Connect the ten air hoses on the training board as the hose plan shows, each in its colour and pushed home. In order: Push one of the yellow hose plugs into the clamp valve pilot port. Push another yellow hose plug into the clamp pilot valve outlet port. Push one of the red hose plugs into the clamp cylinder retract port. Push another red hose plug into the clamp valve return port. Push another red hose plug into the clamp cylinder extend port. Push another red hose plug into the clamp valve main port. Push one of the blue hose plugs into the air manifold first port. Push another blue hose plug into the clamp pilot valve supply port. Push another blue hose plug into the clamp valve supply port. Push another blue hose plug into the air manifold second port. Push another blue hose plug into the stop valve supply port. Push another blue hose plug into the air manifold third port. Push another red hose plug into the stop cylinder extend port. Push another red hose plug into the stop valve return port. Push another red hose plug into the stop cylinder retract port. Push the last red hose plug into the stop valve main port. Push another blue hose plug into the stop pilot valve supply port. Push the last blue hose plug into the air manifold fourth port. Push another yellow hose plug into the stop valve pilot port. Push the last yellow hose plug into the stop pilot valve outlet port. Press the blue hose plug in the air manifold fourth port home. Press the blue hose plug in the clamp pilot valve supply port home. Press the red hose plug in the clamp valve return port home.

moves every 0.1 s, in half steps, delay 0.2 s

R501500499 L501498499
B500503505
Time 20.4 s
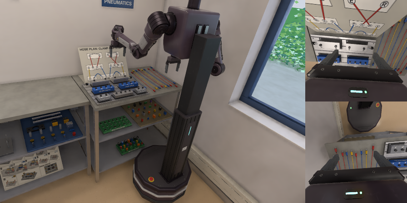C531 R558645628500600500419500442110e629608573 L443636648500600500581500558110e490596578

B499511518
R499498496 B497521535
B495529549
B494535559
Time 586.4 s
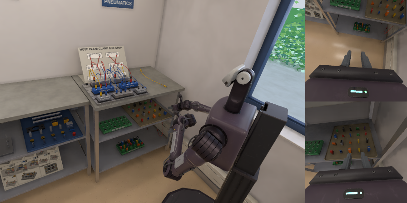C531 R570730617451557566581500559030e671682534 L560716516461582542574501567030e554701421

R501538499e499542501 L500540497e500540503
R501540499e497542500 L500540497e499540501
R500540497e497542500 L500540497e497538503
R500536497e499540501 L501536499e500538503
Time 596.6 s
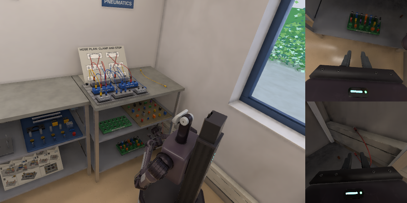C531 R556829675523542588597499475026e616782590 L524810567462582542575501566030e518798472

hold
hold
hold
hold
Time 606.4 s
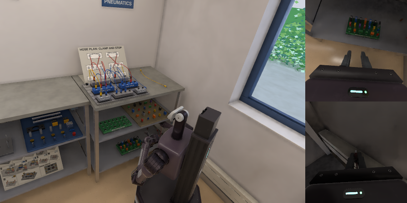C531 R569828715516546588598499483011e613781598 L520810572462582543575501566030e514798478

R490498463
R490498463
R490498466
R489498467
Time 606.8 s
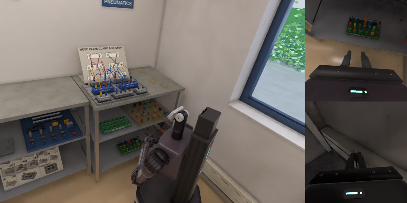C531 R567828707516546588599499483011e617781595 L520810572462582543575501566030e514798478

R485498465
R482498462
R478498461e499506496
R478498461
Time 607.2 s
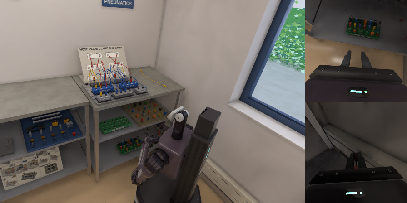C531 R564828700516546588599499483011e620781594 L520810572462582543575501566030e514798478

R478496461
R478496461503500500500
R478498461
R480500467
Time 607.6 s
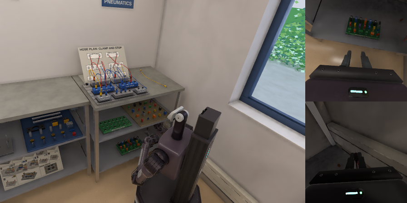C531 R559828691516546588599499483011e621782594 L519810572462582543575501566030e514798478

R481498471
R487498477501502499500
R491498484
hold
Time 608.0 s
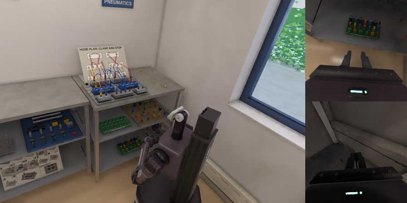C531 R555829684515545588599500483011e620781595 L520810572462582543575501566030e514798478

hold
hold
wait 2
Le490496498
Le483496494
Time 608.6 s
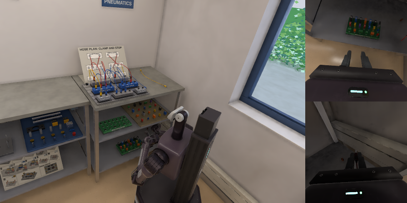C531 R554829682516544588598499482011e618780596 L520810572462582543575501566030e514798478

hold
hold
hold
B499501500
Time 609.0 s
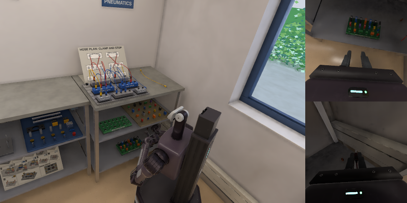C531 R554829682516544588598499482011e618780596 L519810572461582542575501566030e512798477

B492503500
B480507500
B467512500
B456516500
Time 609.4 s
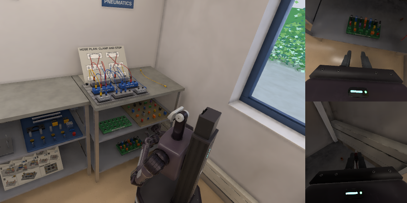C531 R555829680517544588598499482011e619780595 L521811571462582542575501566030e513798476

B449519500
B445520500
B443521500
B444521500
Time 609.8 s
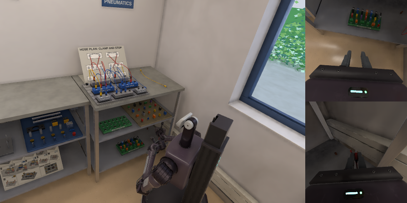C531 R567829662516544588598499482011e630780579 L533810553462582543575501566030e524798460

B448519499
B454517499
B463513500
B474509500
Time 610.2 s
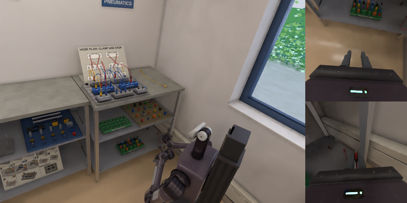C531 R582828641517544588598499482011e645780558 L548810532462582543575501566030e539798439

B486505500
hold
hold
hold
